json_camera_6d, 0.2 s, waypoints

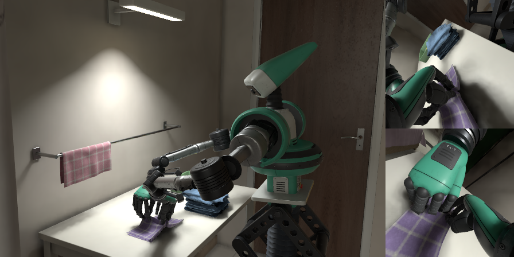R -179 346 1357, -3 99 13, -48 10 -87, 0, tips 18 49 120, 30 56 125, 4 55 125, -13 52 122, -27 54 109. L -107 353 1319, -19 94 29, -48 17 -86, 0, tips 13 -39 125, 21 -51 125, 7 -53 127, -13 -48 122, -28 -49 109. Base. Camera 1414, 1 -99 -15
{"right": {"position": [-0.179, 0.346, 1.357], "rotation": [0.879, 0.092, -0.467, -0.475, 0.098, -0.874], "gripper": 0.000, "thumb": [0.018, 0.049, 0.120], "index": [0.030, 0.056, 0.125], "middle": [0.004, 0.055, 0.125], "ring": [-0.013, 0.052, 0.122], "little": [-0.027, 0.054, 0.109]}, "left": {"position": [-0.107, 0.353, 1.319], "rotation": [0.855, 0.305, -0.419, -0.482, 0.169, -0.860], "gripper": 0.000, "thumb": [0.013, -0.039, 0.125], "index": [0.021, -0.051, 0.125], "middle": [0.007, -0.053, 0.127], "ring": [-0.013, -0.048, 0.122], "little": [-0.028, -0.049, 0.109]}, "base": [0.000, 0.000, 0.000]}

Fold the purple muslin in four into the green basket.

{"right": {"position": [-0.179, 0.326, 1.354], "rotation": [0.878, 0.094, -0.469, -0.477, 0.093, -0.874], "gripper": 0.000, "thumb": [0.020, 0.073, 0.106], "index": [0.020, 0.037, 0.116], "middle": [0.005, 0.045, 0.120], "ring": [-0.013, 0.051, 0.122], "little": [-0.027, 0.054, 0.109]}, "left": {"position": [-0.106, 0.334, 1.316], "rotation": [0.856, 0.303, -0.419, -0.481, 0.170, -0.860], "gripper": 0.000, "thumb": [0.020, -0.079, 0.103], "index": [0.019, -0.032, 0.115], "middle": [0.005, -0.038, 0.119], "ring": [-0.013, -0.047, 0.122], "little": [-0.028, -0.050, 0.109]}, "base": [0.000, -0.001, 0.000]}
